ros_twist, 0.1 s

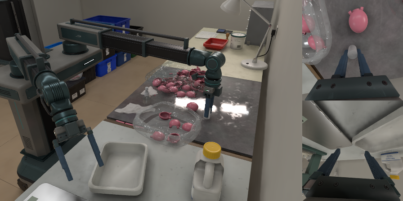R 632 -508 93, 59 -34 -73, 51 86 1, 80. L 867 34 28, 0 1 -100, 16 99 1, 27. Camera 1004 -882 602, -36 79 -50, 91 41 0

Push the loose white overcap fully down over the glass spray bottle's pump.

right_twist: {linear: {x: -0.003, y: 0.000, z: 0.021}, angular: {x: 0.00, y: 0.00, z: 0.00}}
right_gripper: {position: 0.080}
left_twist: {linear: {x: 0.002, y: 0.003, z: 0.033}, angular: {x: 0.00, y: 0.00, z: 0.00}}
left_gripper: {position: 0.000}
